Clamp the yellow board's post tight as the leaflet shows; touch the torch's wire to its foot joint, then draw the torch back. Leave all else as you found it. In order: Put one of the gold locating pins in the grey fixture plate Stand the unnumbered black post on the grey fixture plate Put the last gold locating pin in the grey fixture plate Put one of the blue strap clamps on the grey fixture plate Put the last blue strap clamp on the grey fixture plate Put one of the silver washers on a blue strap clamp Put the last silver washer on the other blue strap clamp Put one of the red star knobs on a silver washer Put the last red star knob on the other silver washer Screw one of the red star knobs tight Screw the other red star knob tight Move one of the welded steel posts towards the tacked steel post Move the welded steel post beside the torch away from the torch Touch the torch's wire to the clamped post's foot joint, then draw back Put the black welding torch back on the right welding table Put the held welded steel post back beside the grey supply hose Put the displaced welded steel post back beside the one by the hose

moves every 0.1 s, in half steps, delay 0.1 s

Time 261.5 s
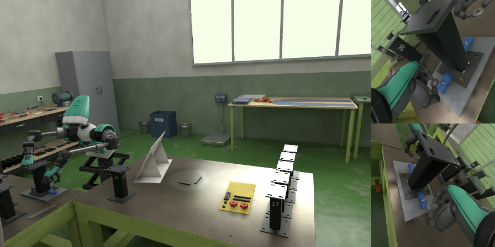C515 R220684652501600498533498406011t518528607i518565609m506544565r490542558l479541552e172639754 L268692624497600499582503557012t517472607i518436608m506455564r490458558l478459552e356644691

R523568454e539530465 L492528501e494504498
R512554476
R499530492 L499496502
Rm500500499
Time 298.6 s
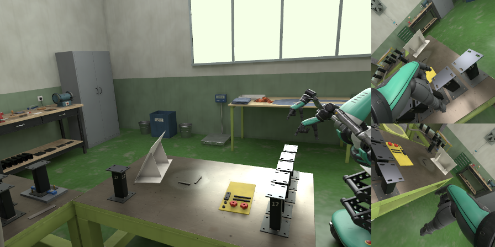C515 R705624712490600500401490490072t515488623i515605624m506543574r490540566l479539559e790626762 L678626612493599507582510444071t515512623i515395624m506456574r490460566l478460559e731627532

B500525462
B500521469
B501518477
B501512485
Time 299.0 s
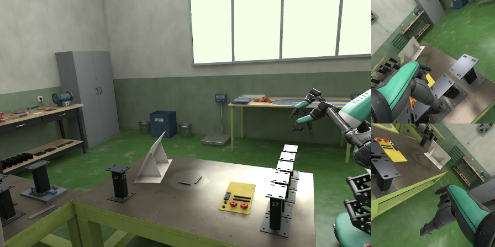C515 R714624716489599500401489503072t515488623i515605624m506543574r490540566l479539559e803626753 L675625620493599507574510434071t515512623i515395624m506456574r490460566l478460559e715626533

B500507492
hold
hold
hold
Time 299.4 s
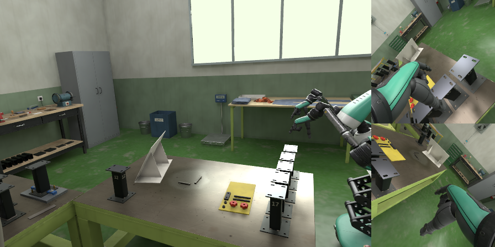C515 R715624717490599501401490505072t515488623i515605624m506543574r490540566l479539559e805626752 L674625621493599507573510432071t515512623i515395624m506456574r490460566l478460559e713627532

hold
hold
hold
hold
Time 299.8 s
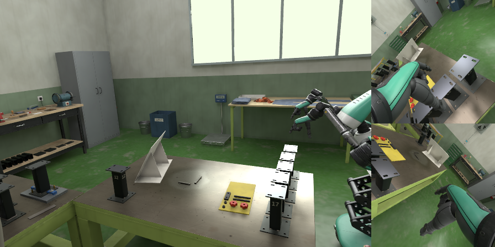C515 R715624716490599501401489505072t515488623i515605624m506543574r490540566l479539559e805626752 L674625621493599507573510432071t515512623i515395624m506456574r490460566l478460559e713627532

hold
B501503499
B502510499
B503518499
B505526499
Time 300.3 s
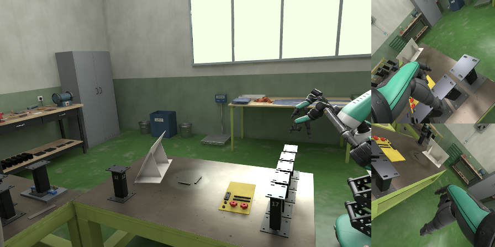C515 R713624714489599500401489505072t515488623i515605624m506543574r490540566l479539559e803626749 L672625619493599507573510432071t515512623i515395624m506456574r490460566l478460559e711627530

B507533499
B508541498
B509547498
B512554497
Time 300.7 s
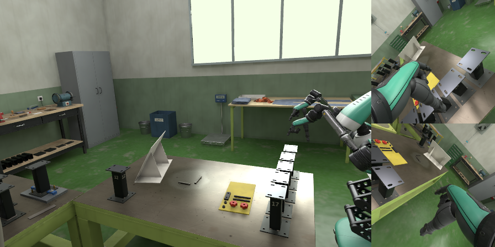C515 R704625702490599500401490505072t515488623i515605624m506543574r490540566l479539559e795626736 L662625606493600507573510432071t515512623i515395624m506456574r490460566l478460559e703626517

B513560496
B513565497
B513568497
B514571497
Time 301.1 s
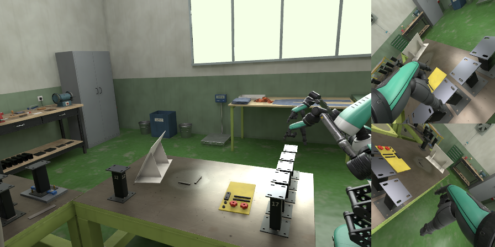C515 R693622680488599501401488506072t515488623i515605624m506543574r490540566l479539559e782626715 L651623584492599508572512431071t515512623i515395624m506456574r490460566l478460559e687626496

B515573497
B516576497
B515578498
B516577497
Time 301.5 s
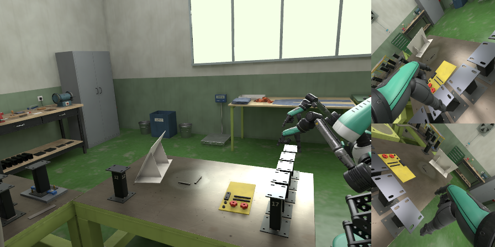C515 R677623658489599502401489506072t515488623i515605624m506543574r490540566l479539559e769627697 L633624563493599508572511431071t515512623i515395624m506456574r490460566l478460559e673626480

B516574496
B516572495
B514570497
B512567498
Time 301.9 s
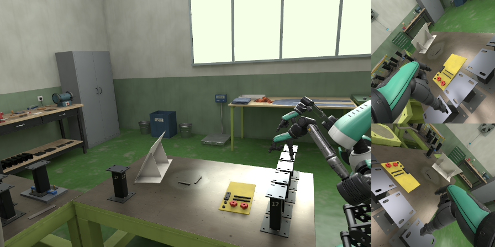C515 R659625637490599501401490508072t515488623i515605624m506543574r490540566l479539559e752627672 L615625542493599507571510430071t515512623i515395624m506456574r490460566l478460559e654627455

B512562497
B512556497
B511551498
B509545498
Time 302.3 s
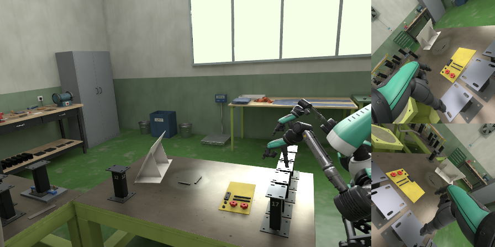C515 R645624617490599501401490509072t515488623i515605624m506543574r490540566l479539559e738626650 L601625523493599508570510430071t515512623i515395624m506456574r490460566l478460559e638627435

B507538498
B506530499
B504522499
B503514499
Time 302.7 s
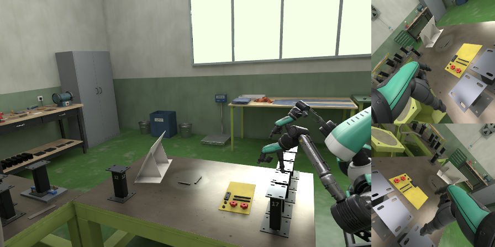C515 R637624604490599501401490509072t515488623i515605624m506543574r490540566l479539559e728626636 L592625510493599508570511429071t515512623i515395624m506456574r490460566l478460559e627627421

hold
hold
hold
hold
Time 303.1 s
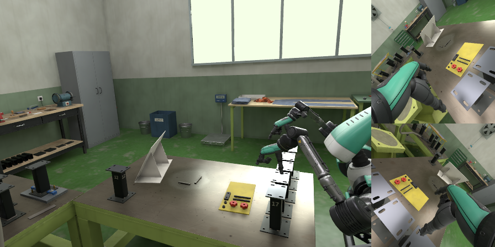C515 R636624604489599501401489509072t515488623i515605624m506543574r490540566l479539559e727626634 L591625510493599508570510429071t515512623i515395624m506456574r490460566l478460559e626627420

hold
hold
hold
hold
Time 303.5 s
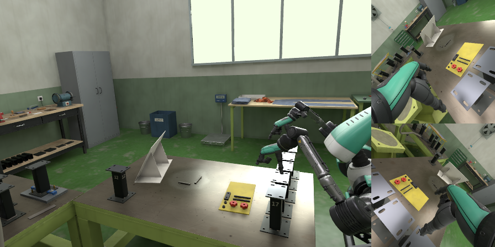C515 R636624603490599501401489509072t515488623i515605624m506543574r490540566l479539559e727626634 L591625509493599508570510429071t515512623i515395624m506456574r490460566l478460559e626627420

hold
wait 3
R504484498e485506503 L504484498e487506510
R505464497502500501500e469506503 L507464498500500503500e477506522
R505448497e456502503 L507448498e470502533
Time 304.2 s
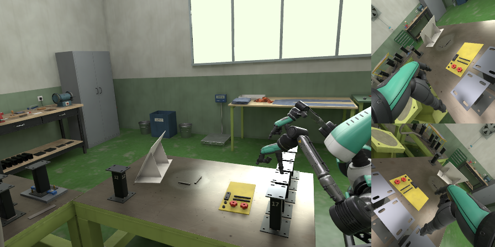C515 R637622603489599501401489509072t515488623i515605624m506543574r490540566l479539559e724627635 L591623509493599508570511429071t515512623i515395624m506456574r490460566l478460559e624627422

R504450498e464492496 L504450498e481492529
R500468500500500500500 L500468500
hold
hold
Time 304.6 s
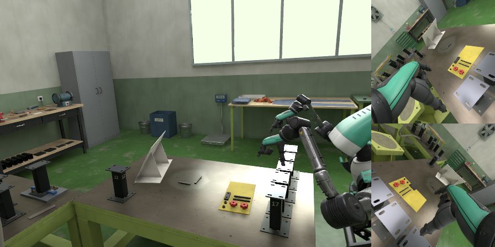C515 R637614603489599502401489509072t515488623i515605624m506543574r490540566l479539559e720626634 L592615509492599508570511429071t515512623i515395624m506456574r490460566l478460559e622626425

hold
hold
hold
hold
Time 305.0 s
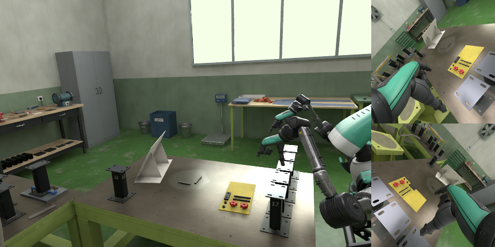C515 R637614603489599502401489509072t515488623i515605624m506543574r490540566l479539559e720626634 L592615509492599508570511429071t515512623i515395624m506456574r490460566l478460559e621626426

hold
hold
hold
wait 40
L492528516506512515500t500499501i500506502
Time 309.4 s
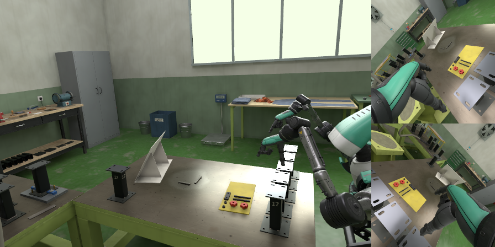C515 R637614603489599502401489509072t515488623i515605624m506543574r490540566l479539559e720626634 L592615509492599508570511429071t515512623i515395624m506456574r490460566l478460559e622626426

L484562536511524530500t500493502i500513502
L476598551517536542500t500488501i500517501
L474612556520542551500t500486501
L476618561522548552500i500510500
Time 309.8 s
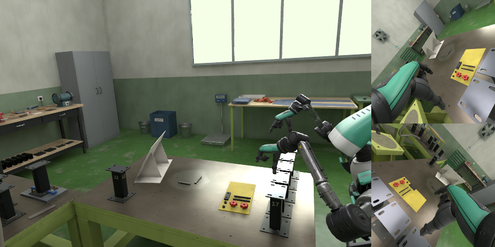C515 R637614603489599502401489509072t515488623i515605624m506543574r490540566l479539559e720626634 L586631519470593521547534419053t515502626i515412625m506456574r490460566l478460559e626637417

L477614559519552547500
L477598553509558530500t500497498i500506500e510530488
L473582545500564516500t500492500
L470570543494570508500t500498500i500503500
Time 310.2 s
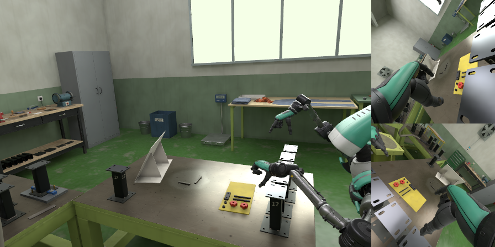C515 R637614603489599502401489509072t515488623i515605624m506543574r490540566l479539559e720626634 L582649529461583539510546412042t515495624i515418625m506456574r490460566l478460559e630643412

L469572544492572506500t500494500i500508499m500500497r500500498l501500498
L472570550491574505500t500498500i499500500m500500501r500500501l500501500
L475568555488572505500t500497500i500498500m500500501r500500501
L483564564475566511500t500497500l500500501
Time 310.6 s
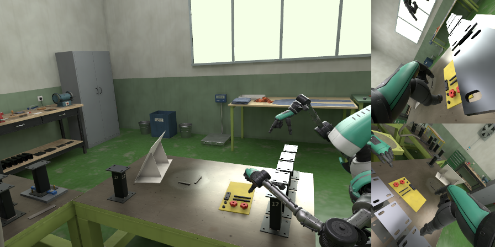C515 R637614603489599502401489509072t515488623i515605624m506543574r490540566l479539559e720626634 L577663539480585549464540416035t515489625i515422625m506456573r490460565l479461559e620651425

L490562569462558518500e450488643
L491558570455554523500e462468650
L492560566455550523500e479464651
L495566553465538518500e493480624
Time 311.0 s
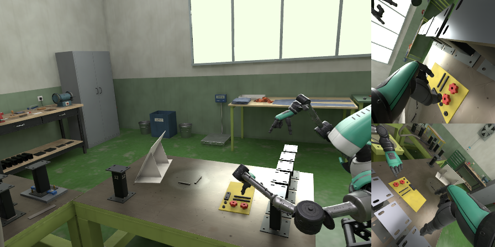C515 R637614603489599502401489509072t515488623i515605624m506543574r490540566l479539559e720626634 L574678553488595530426511434034t515487625i515420625m506456574r490460566l479461559e609649461

L494570539477522512500e504496586
L496570520489510507500e504514545
L498560509e504520517
L500538503499500502500e502516501
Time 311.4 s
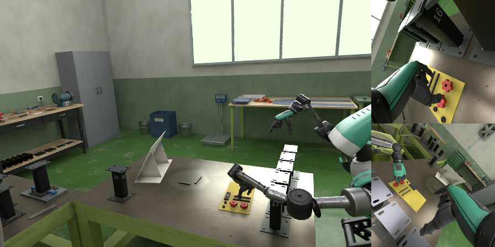C515 R637614603489599502401489509072t515488623i515605624m506543574r490540566l479539559e720625634 L574690558486597521419501442034t515487625i515420625m506456574r490460566l479461559e610649472

L500516500
hold
hold
hold
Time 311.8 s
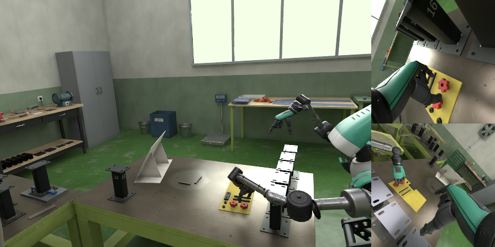C515 R637614603489599502401489509072t515488623i515605624m506543574r490540566l479539559e720626634 L574694559485597521419500442034t515487625i515420625m506456574r490460566l479461559e610651473

L500498500
hold
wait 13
Le498486499
Le497470495
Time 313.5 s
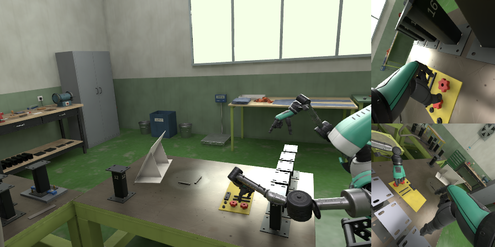C515 R637614603489599502401489509072t515488623i515605624m506543574r490540566l479539559e720626634 L574693559485597521419500442034t515487625i515420625m506456574r490460566l479461559e610651473

L500498500e497460495
Le497460497
Le498460499
Le500460500
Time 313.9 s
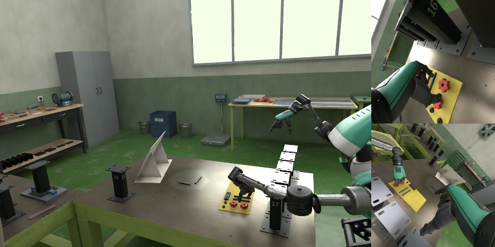C515 R637614603489599502401489509072t515488623i515605624m506543574r490540566l479539559e720626634 L574693559485597521419500442034t515487625i515420625m506456574r490460566l479461559e609643472

Le502460504
Le502460510
Le505460509
Le505468509
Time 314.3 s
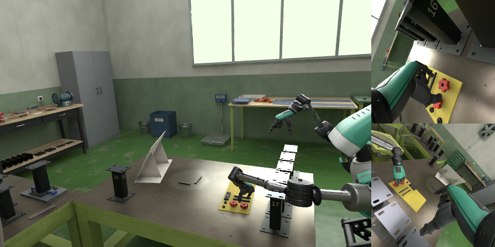C515 R637614603489599502401489509072t515488623i515605624m506543574r490540566l479539559e720626634 L574693559485597521419500442034t515487625i515420625m506456574r490460566l479461559e610635473

hold
hold
hold
hold
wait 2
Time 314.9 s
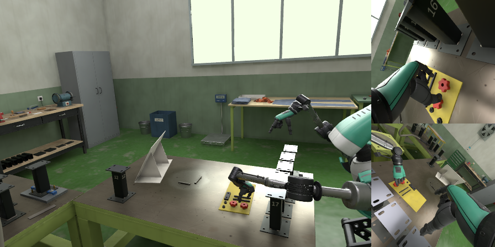C515 R637614603489599502401489509072t515488623i515605624m506543574r490540566l479539559e720625634 L574693559485597521419500442034t515487625i515420625m506456574r490460566l479461559e610633474

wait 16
L502518501
L502536501
L503540500e495532496
L503530500e497528495
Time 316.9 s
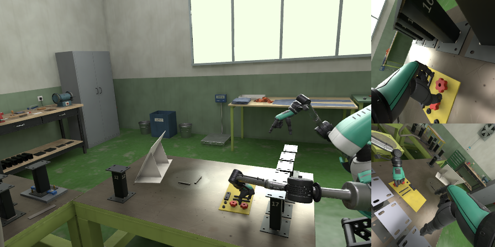C515 R637614603489599502401489509072t515488623i515605624m506543574r490540566l479539559e720625634 L574698559485597521419500442034t515487625i515420625m506456574r490460566l479461559e610634474

L503526500e498524496
L500520500e500518500
L501514498
hold
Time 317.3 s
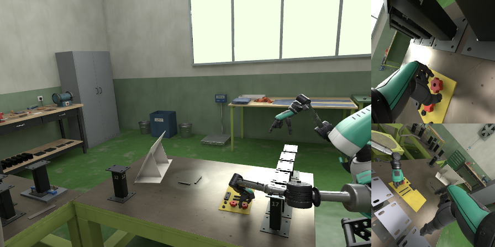C515 R637614603489599502401489509072t515488623i515605624m506543574r490540566l479539559e720626634 L574703559485597521419500442034t515487625i515420625m506456574r490460566l479461559e610640474

hold
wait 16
Rt500509502i500490502 L499498502t500496500i500504500
Rt500514502i500484502 Lt500495500i500505500
Rt500516501i500483501 L499498502t500495500
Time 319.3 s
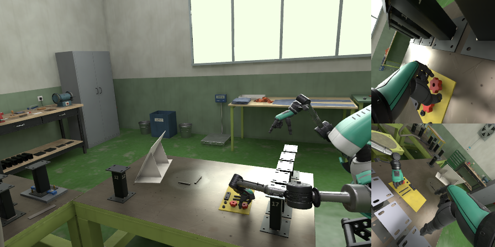C515 R637614603489599502401489509065t515492624i515600625m506543574r490540566l479539559e720626634 L574703559485597521419500442031t515485625i515421625m506456574r490460566l479461559e610640474

R497504497502502501500t500511500i500488500 Lt500496500i500505500
R478528489507510511500t500509500i500490500 Lt500496500i500505500
R454556477515520523500i500495500 L500498500t500496500i500505500e500506497
R433582468523530532500t500505500i500496500 L500484500t500496500i500505500e499506494
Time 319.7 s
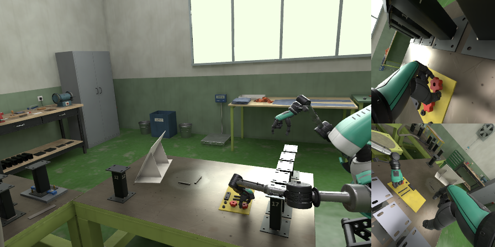C515 R635616602486599504402486511043t516506625i515584625m506543574r490540566l479539559e720626634 L574703559485597521419500442024t515481625i515427625m506456574r490460566l479461559e610640474

R421594461528536539500 L500466497t500495500i500505500
R415600458528538541500 L503436497t500499500i500502500
R411600460527532543500t500503500 L505412494500498500500t500494499i500505499m500500499r500500499
R406596469518508535500i500495500m500500499 L512392473503490497500t500489497i501510497m500500497r500500497l500500498e501448446
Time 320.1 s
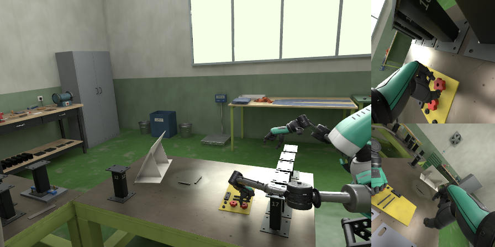C515 R619634596467591526413460528036t516511625i515580625m506543574r490540566l479539559e713631634 L574697559485597521419500442017t515476625i516432625m506456574r490460566l479461559e610639473

R402590481510480526500t499500500i499500500m500501500e473548496 L520388447502480494500t500495500i500504500m499500500r499500500l500500501e503440412
R394582496500456516500t500501500i500498500e505546504 L524388427504474493500t499498501m500500501r500500501l500500501e511444390
R388576501495440509500i500503500e512542505 L524394421503468490500t499501502i499499502m500500502e519454392
R387570495493434502500t500501500e494530498 L513412428506456484500t500497500i500503500e525468401
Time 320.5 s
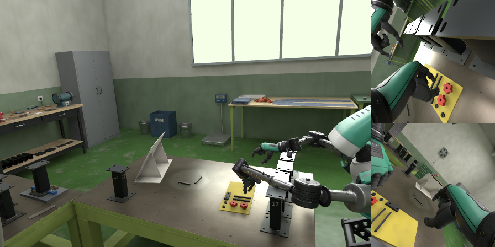C515 R596653592447581525419443515034t515512625i515578625m506544574r490540566l479539559e706642633 L578673548485597521428504431008t515470624i516436625m506456574r490460566l478461560e612626452

R389566481492438494500e460510485 L504432441505444478500t500494500i500505500e527478411
R395556455491458470500e411474460 L497446451506436474500t500494500i500505500e529484420
R403542433494478448500 L496446455506434474500t500495500i500504500e533482429
R418532417497490438500 L496448458506438477500t500495500i501505500
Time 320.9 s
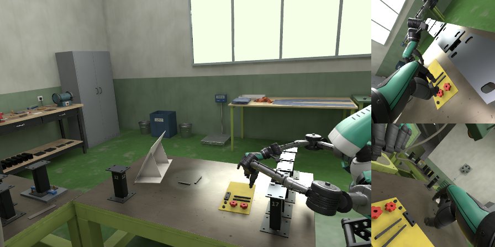C515 R577666587449586503414450489034t515513625i515580625m506544574r490540566l479539559e697642629 L579660538490597520456514411002t515465625i516441626m506456574r490460566l478461560e616623439

R431532417500494438500 L496454461507442479500t500495500i501505500
R442540426501494446500 L499456463507442479500t500495500i501505500
R453554438500496459500 L504454464505438478500t500498499
R469564456499498476500 L517440454501434480500t501492497i501508497m500500499r500500499l500500499
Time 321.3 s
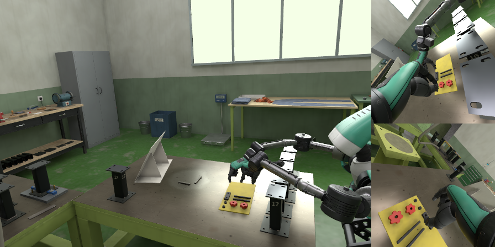C515 R564674571489599501402489484034t515513625i515581625m506544574r490540566l479539559e671635607 L578651530496598522498522402000t515460625i517446626m506456574r490460566l478461560e622621427

R485560477499500489500 L532420439493430489500t501487495i502513495m500500497r500500497l501500497e540500448
R498544493 L546408432487432494500t501484495i502515494e534506456
R501522498 L551412435484434497500m500500497r500500497l501499497e519508474
L548426449486446499500t502486495m500500497r500500497l501500498e509496492
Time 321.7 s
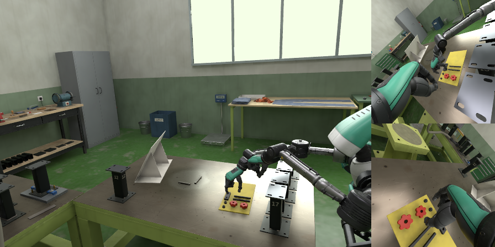C515 R560686565501600500401501483034t515513625i515581625m506544574r490540566l479539559e664640596 L584637518496598518544518412000t515458624i517448625m506456572r490460564l479461557e630620416

L540444461488458498500m500500497r500500497l500500498e499494504
L526464475491474498500m500500497r500500497l500500498
L512482489494488498500m500500497r500500497l500500498
Lm500500497l500499498
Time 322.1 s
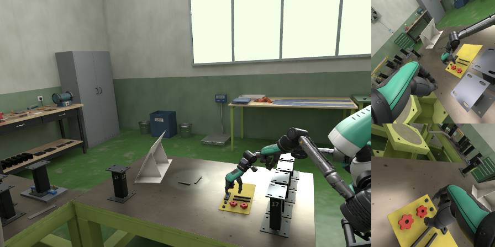C515 R560687565500600500401500483034t515513625i515581625m506544574r490540566l479539559e664640596 L591625509492599509569512429000t514457624i516448626m506456568r490460561l479460555e632620415

Lm500500497r500499497l500499498
Lm500500497l500499498
Lm500499498
Re501476498 Lm500499498r499499499l500499499
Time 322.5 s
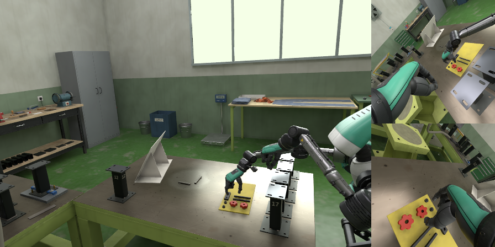C515 R560687565500600500401500483034t515513625i515581625m506544574r490540566l479539559e664640596 L592624509493599508570511429000t514457624i516448626m506456564r491459557l479459552e631619416

Re501458496 Ll500499499
Re501448493 Lr499499499
Re502450488 Lr500498499
Re500454484
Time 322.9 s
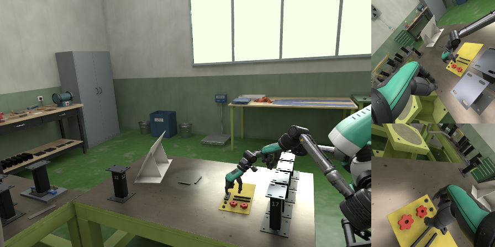C515 R560687565500600500401500483034t515513625i515581625m506544574r490540566l479539559e664634596 L592624509493599508570510429000t514457624i516448626m506455563r490458556l478458551e631619416

Re500458482
Re501462480
Re499462476
Re499464473
